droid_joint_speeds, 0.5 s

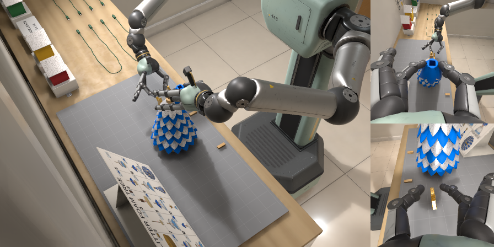R joints 66 57 -78 83 -46 39 126, 591 -185 119, 9 86 -50, 100 -8 4, 31, tips 0 -25 145, 23 101 131, 0 24 146, -23 102 129. L joints 96 39 -73 72 -69 46 140, 634 77 397, -3 -87 -49, -100 3 0, 23, tips 0 21 145, 23 -78 145, 0 -20 146, -23 -89 140. Torso joints 680. Base. Camera 1007 752 1236, -30 -53 -80, -84 54 -5

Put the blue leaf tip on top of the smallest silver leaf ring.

[0.00, 0.00, 0.00, 0.00, 0.00, 0.00, 0.00, 0.75, 0.000, 0.000, 0.000, 0.000, 0.000, 0.000, 0.000, 0.000, 0.000, 0.000, 0.000, 0.000, -0.07, -0.13, 0.11, 0.07, 0.08, -0.17, 0.17, 0.93, 0.000, 0.000, 0.000, 0.000, 0.000, 0.000, 0.000, 0.000, 0.000, 0.000, 0.000, 0.000, 0.000, 0.000, 0.000, 0.000]
